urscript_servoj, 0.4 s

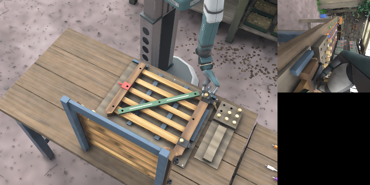R joints 32 61 117 -56 -60, 510 -306 66, 16 -71 -68, 98 20 2, 1, tips 15 35 124, 16 58 125, 6 45 63. Torso joints 797. Base. Camera 846 -1114 1397, -38 37 -85, 70 72 0
servoj([0.5575, 1.0688, 2.0466, -0.9846, -1.0435])
rq_move(252)
set_thumb([0.015, 0.035, 0.124])
set_index([0.016, 0.058, 0.125])
set_middle([0.006, 0.045, 0.063])
set_torso([0.797])
set_base([0.000, 0.000, 0.0000])

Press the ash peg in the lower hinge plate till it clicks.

rq_move(214)
set_thumb([0.015, 0.025, 0.124])
set_index([0.015, 0.068, 0.125])
set_middle([0.006, 0.043, 0.072])
set_base([0.000, 0.000, -0.0002])
